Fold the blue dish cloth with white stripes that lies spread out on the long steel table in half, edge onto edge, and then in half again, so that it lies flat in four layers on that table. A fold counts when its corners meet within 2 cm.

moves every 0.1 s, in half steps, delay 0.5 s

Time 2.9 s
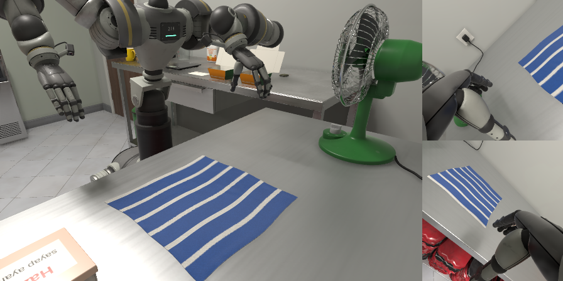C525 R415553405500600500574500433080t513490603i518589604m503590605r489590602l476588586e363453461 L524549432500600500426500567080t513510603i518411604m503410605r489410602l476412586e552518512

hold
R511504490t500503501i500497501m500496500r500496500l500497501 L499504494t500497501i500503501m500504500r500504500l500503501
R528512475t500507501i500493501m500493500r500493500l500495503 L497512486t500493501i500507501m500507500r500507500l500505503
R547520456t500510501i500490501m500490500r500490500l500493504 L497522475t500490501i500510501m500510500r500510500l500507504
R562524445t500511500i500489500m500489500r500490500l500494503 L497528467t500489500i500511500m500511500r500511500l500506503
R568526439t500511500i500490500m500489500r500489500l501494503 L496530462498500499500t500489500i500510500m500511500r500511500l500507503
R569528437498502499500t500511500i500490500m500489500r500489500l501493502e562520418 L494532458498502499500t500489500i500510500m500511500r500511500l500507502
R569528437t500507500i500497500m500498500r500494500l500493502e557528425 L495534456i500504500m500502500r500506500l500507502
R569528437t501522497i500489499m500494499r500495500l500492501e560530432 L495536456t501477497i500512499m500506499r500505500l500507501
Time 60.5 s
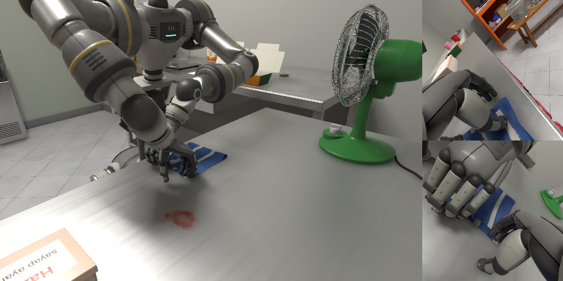C525 R477592395494600494569508572039t512513604i518565605m503565605r489566602l477567592e416494405 L463592417494600494568509573035t513484605i517436605m503437605r489436602l477435592e530542497

Rm500501501 L500504500
L498504503
L494502506t500501500
L493502507
L491504506
Ri501501500 L491504506
L490502508
Rm500502500 L492502509
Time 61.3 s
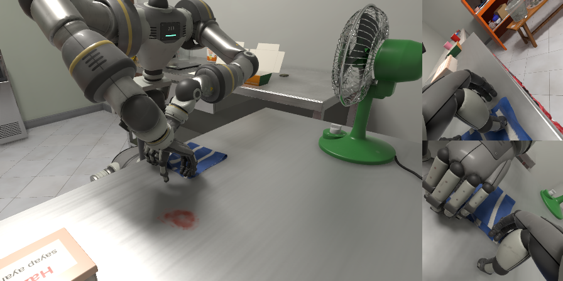C525 R477592395494600494569508572039t512513604i517565605m503565605r489566602l477567592e416494405 L462592418494600494568508573035t512484604i517436605m503437605r489436602l477435592e530543497

Ri500501501 L493502507t503500501
L493502507
L494502506t504501501
Lt504501500
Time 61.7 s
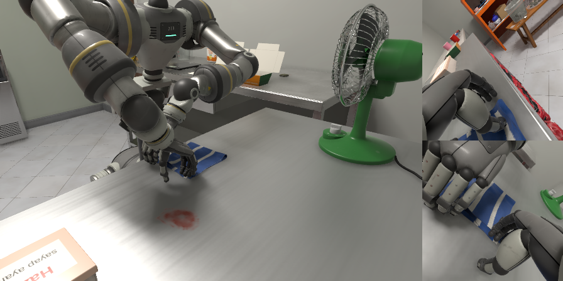C525 R477592395494600494569508572039t512513604i518565605m503565605r489566602l477567592e416494405 L460592419494600494568508573035t511485604i517436605m503437605r489436602l477435592e530543497

Lt505501500
R498504499i499501500
Lt505501500
Rm500500501 L500496500t505501500
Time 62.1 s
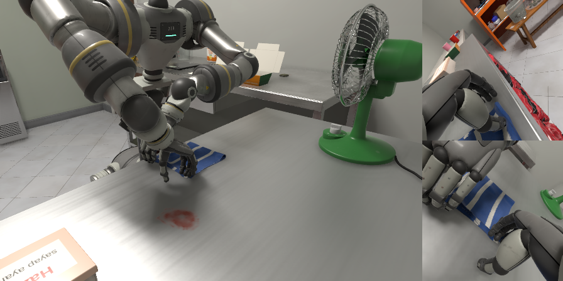C525 R477592395494600494569508572040t512513604i518565606m503566605r489566602l477567592e416494405 L459592421494600494568508573035t510484605i517436605m503437605r489436602l477435592e530543497

L500484500t506502500
L500466500
L500450500t499500500
R498498499 L507440504t497499500
R498488499m500500499 L517436514t496499500
R500478500 L535442530
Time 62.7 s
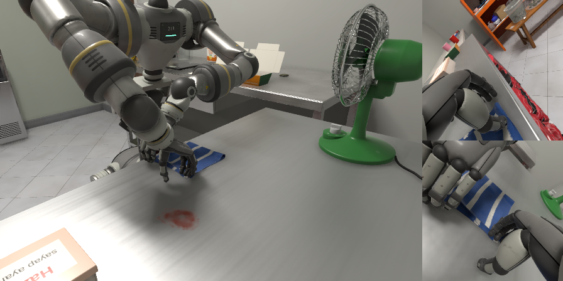C525 R477592395494600494569508572040t512513604i518565606m503566606r489566602l477567592e416494405 L459590421494600494568508573036t515485604i517436605m503437605r489436602l477435592e530543497

R502468501 L556456550e560472543
R498460499i500499499 L569468563e570476561
R493454493 L572472565
R481454481 L572472565
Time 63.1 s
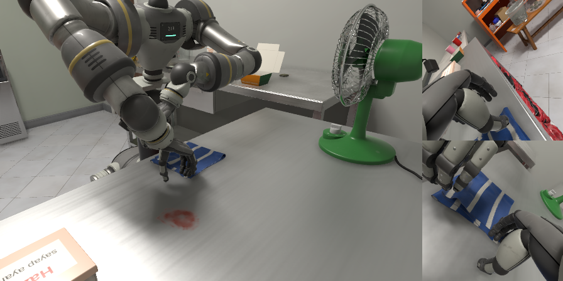C525 R477591394494600494569508572040t512513604i517566606m503566606r489566602l477567592e415493405 L461578422494600494568508573036t514485604i517436605m503437605r489436602l477435592e534537497

R469456466 L572474565
R461458456 L572474565
R461462456 L570474561
R466470464 L559478552e535478572
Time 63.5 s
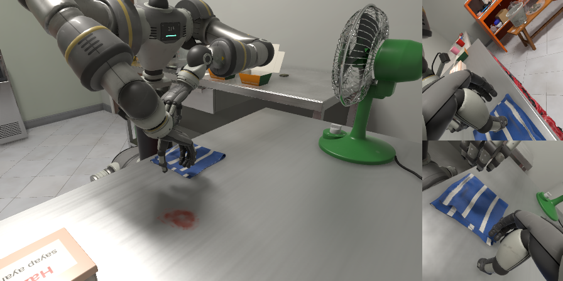C525 R476582394494600494569509572040t512513604i517565605m503566605r489566602l477567592e412487407 L474570434494600494568509573035t513485604i517436605m503437605r489436602l477435592e547532510

R475478472 L545484541
R486486481 L527490524
hold
R499500497 L503500499
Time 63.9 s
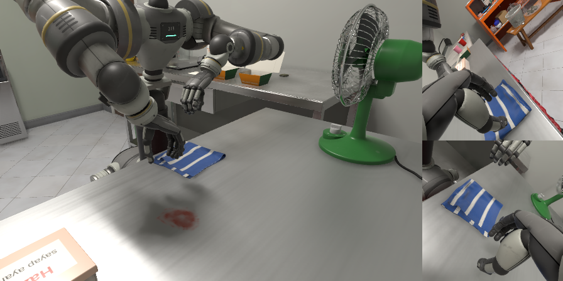C525 R469573386494600494569508572040t512513604i517565605m503566605r489566602l477567592e406485408 L490564449494600494568509573035t513485604i517436605m503437605r489436602l477435592e559529527

hold
L500500500
hold
hold
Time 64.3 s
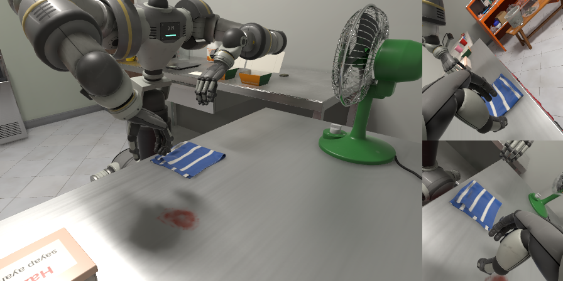C525 R465569382494600494569508572040t512513604i517565605m503566605r489566602l477567592e404484409 L496561454494600494568509573035t513485604i517436605m503437605r489436602l477435592e562527535

hold
hold
hold
hold
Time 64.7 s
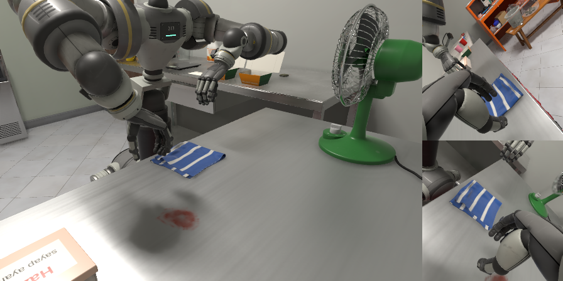C525 R465569382494600494569509572040t512513604i517565605m503566605r489566602l477567592e404484409 L496561454494600494568509573035t513485604i517436605m503437605r489436602l477435592e562527535

hold
hold
hold
hold
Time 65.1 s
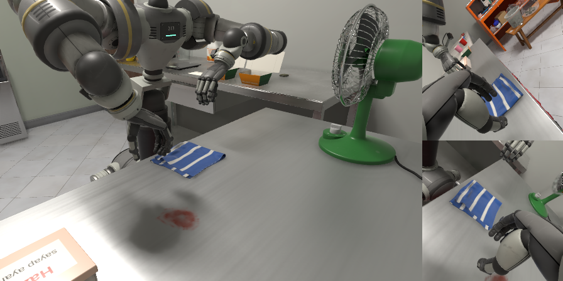C525 R465569382494600494569509572040t512513604i517565605m503566605r489566602l477567592e404484409 L496561454494600494568508573035t513485604i517436605m503437605r489436602l477435592e562527535

done
